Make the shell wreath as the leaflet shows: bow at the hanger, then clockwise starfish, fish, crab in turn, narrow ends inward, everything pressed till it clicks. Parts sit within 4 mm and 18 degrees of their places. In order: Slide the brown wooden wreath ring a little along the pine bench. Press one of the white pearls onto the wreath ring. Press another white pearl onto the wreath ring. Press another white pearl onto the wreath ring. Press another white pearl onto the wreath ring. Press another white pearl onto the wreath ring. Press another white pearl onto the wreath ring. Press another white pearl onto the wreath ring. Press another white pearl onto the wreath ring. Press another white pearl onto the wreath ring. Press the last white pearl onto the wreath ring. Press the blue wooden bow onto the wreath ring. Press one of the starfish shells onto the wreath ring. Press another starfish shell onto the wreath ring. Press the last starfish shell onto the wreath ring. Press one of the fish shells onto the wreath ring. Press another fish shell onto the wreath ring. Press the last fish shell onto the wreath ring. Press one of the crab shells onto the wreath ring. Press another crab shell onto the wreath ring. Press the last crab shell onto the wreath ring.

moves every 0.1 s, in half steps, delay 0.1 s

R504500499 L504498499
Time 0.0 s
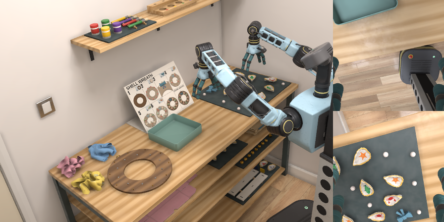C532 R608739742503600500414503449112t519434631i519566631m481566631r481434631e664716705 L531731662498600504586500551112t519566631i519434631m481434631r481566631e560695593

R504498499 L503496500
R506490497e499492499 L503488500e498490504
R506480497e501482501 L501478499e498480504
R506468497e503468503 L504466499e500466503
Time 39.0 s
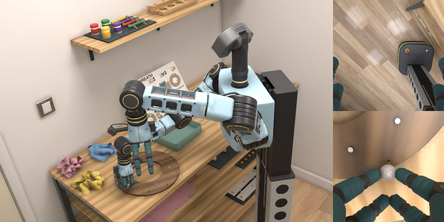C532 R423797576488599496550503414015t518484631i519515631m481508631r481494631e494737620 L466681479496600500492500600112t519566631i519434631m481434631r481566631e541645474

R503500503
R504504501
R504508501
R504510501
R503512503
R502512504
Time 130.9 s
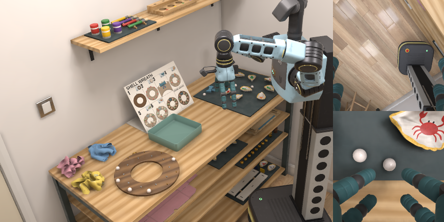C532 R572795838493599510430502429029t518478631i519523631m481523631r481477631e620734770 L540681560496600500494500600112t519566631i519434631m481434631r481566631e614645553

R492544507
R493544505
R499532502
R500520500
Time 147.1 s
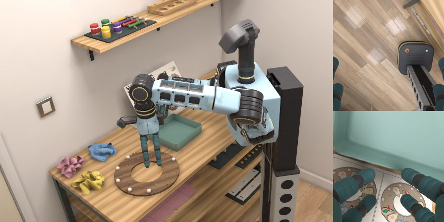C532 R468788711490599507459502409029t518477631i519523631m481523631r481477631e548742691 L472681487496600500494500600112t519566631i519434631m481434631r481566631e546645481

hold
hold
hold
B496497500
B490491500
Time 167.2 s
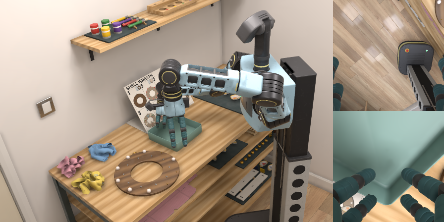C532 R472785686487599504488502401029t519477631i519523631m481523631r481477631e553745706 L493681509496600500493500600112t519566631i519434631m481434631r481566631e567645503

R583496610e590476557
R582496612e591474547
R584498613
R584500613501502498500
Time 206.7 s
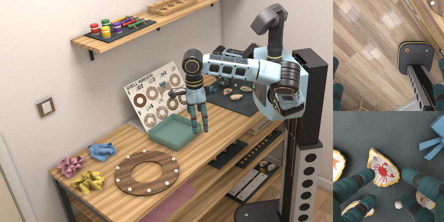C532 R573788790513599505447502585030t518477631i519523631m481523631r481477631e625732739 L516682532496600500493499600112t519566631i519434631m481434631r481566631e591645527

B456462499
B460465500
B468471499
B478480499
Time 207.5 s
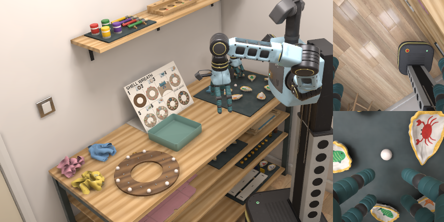C532 R592788809512599505447502585030t518477631i519523631m481523631r481477631e643732758 L534681551496600500493500600112t519566631i519434631m481434631r481566631e608645545

hold
hold
hold
hold
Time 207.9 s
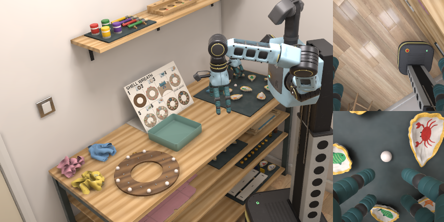C532 R591788809512599505447503585030t518477631i519523631m481523631r481477631e643732758 L534681552496600500493500600112t519566631i519434631m481434631r481566631e608645546

hold
R498508493
R496520492
R498532493
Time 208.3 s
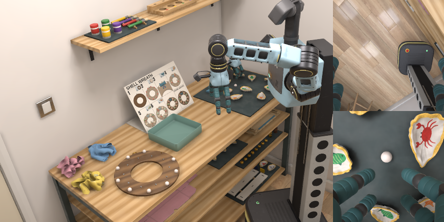C532 R591789809512599505447503585030t518477631i519523631m481523631r481477631e643732758 L534681552496600500493500600112t519566631i519434631m481434631r481566631e608645546

R500534497
R501524498
R501512498
hold
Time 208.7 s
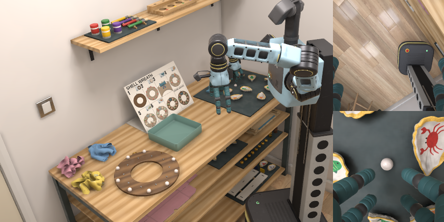C532 R591794808513599505447503585030t518477631i519523631m481523631r481477631e642734757 L534681552496600500493500600112t519566631i519434631m481434631r481566631e608645546

hold
hold
R512520502
R517542504500500503500
R520552503
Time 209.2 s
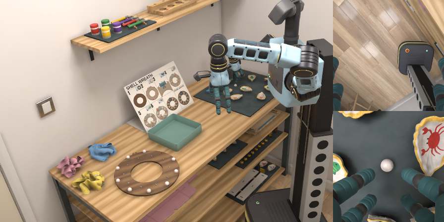C532 R591796808512599505447503585030t518477631i519523631m481523631r481477631e642734757 L534681552496600500493500600112t519566631i519434631m481434631r481566631e608645546

R513546503
R507532501
R503520500
hold
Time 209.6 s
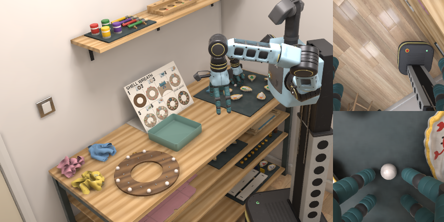C532 R593804809511599505447502585030t518477631i519523631m481523631r481477631e641736755 L534681552496600500493500600112t519566631i519434631m481434631r481566631e608645546

hold
hold
Rt500504501i500495500m500495500r500506500
hold
Rt500504500i500495500r500506500
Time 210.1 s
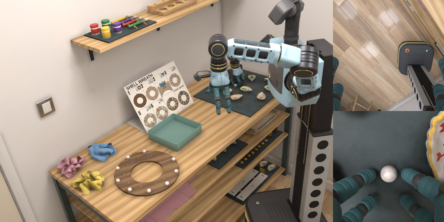C532 R593804809511599505447502585026t518479632i519520631m481520631r481480631e641736755 L534681552496600500493500600112t519566631i519434631m481434631r481566631e608645546

Rt500506500i500495500m500495500r500506500
Rt500506500i500495500m500495500r500506500
R500498500t500506500i500495500m500495500r500506500
Rt500506500i500495500m500495500r500506500
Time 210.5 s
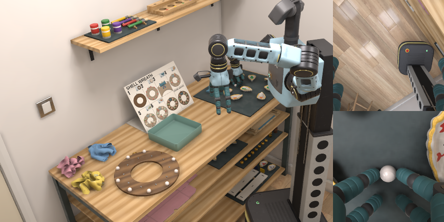C532 R593804809511599505447502585016t518484632i519516631m481515631r481487631e641736755 L534681552496600500493500600112t519566631i519434631m481434631r481566631e608645546

Rt500501499i500500499m500495500r500506500
Ri500500499m500495500r500506499
R503500500m500495500r500506500
Rm500495500
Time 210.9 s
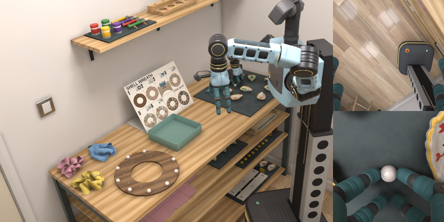C532 R593804809511599505447502585017t518484631i519517631m481510631r481492631e641736755 L534681552496600500493500600112t519566631i519434631m481434631r481566631e608645546

Rm500495500
Rt500502499i500497499m500498499r500503498
Ri500496499m500498498
Rt500503499m500497498r500504498
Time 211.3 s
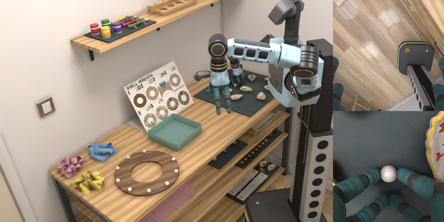C532 R593804809511599505447502585016t518485631i519517631m481508631r481495631e641736755 L534681552496600500493500600112t519566631i519434631m481434631r481566631e608645546

hold
Rm500497499
R501488498t500502500
R502472497
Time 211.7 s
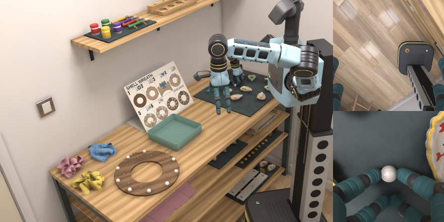C532 R593804809511599505447502585016t518485631i519517631m481508631r481495631e641736755 L534681552496600500493500600112t519566631i519434631m481434631r481566631e608645546

R497448490500494500500
R492426481500484500500
R481416467500472500500
R467420448500460500500
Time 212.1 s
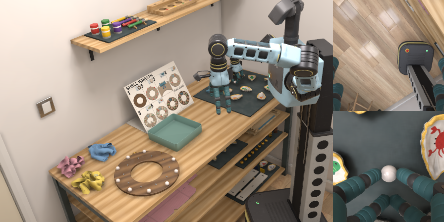C532 R592793807511599506441501581016t518485631i519517631m481508631r481495631e645734755 L534681552496600500493500600112t519566631i519434631m481434631r481566631e608645546

R455436431498454499500
R446456421498450499500e508486506
R439474416498450499500e500488510
R435486415498450499500
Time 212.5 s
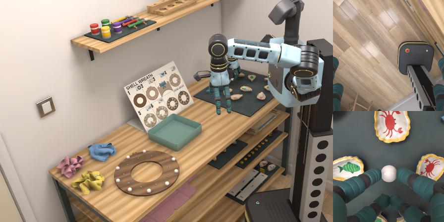C532 R585785796509599509423501564016t518485631i519517631m481508631r481495631e647732756 L534681552496600500493500600112t519566631i519434631m481434631r481566631e608645546

R433494414497450500500
R433498411497450500500
R433500408499450502500
R434500409499450502500
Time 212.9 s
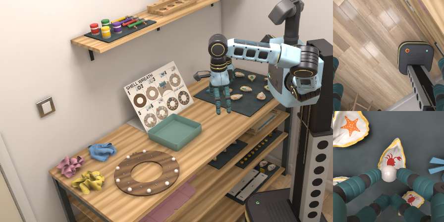C532 R574784782507599511408502539016t518485631i519517631m481508631r481495631e644731758 L534681552496600500493500600112t519566631i519434631m481434631r481566631e608645546

R434498409499450502500
R436498410499450502500
R436498408499450502500
R434498406497450500500e434478532
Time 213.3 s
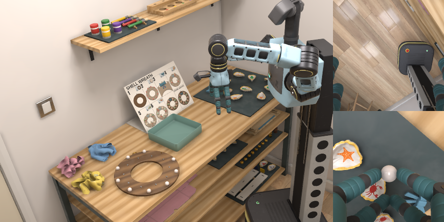C532 R562784766503599513400502508016t518485631i519517631m481508631r481495631e636729762 L534681552496600500493500600112t519566631i519434631m481434631r481566631e608645546

R433498408497450500500
R434498409497450500500
R436498410499450502500
R436498410499450502500
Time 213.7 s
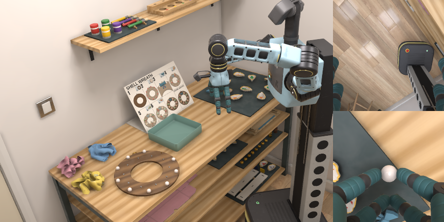C532 R552784753501599513402503482016t518485631i519517631m481508631r481495631e626726767 L534681552496600500493500600112t519566631i519434631m481434631r481566631e608645546

R436498413499450502500e408480509
R435498418499450502500e415510491
R434498416499450502500
R433498414497450500500
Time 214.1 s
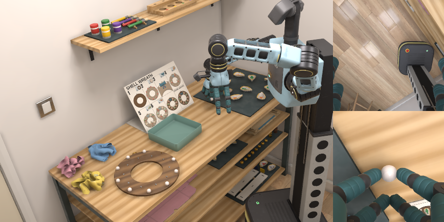C532 R541784739497599513411503455016t518485631i519517631m481508631r481495631e611722769 L534681552496600500493500600112t519566631i519434631m481434631r481566631e608645546

R435498412497448500500
R433498414499448502500
R433496414499450502500
R436496413499450502500
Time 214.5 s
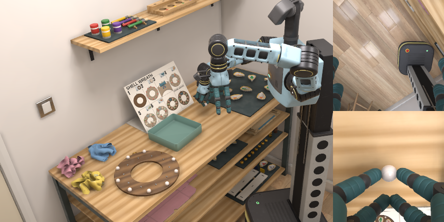C532 R530784725494599511428503431016t518485631i519517631m481508631r481495631e598732761 L534681552496600500493500600112t519566631i519434631m481434631r481566631e608645546

R437498412499450502500
R439500413500450503500
R437500412500450503500
R436500410500450503500
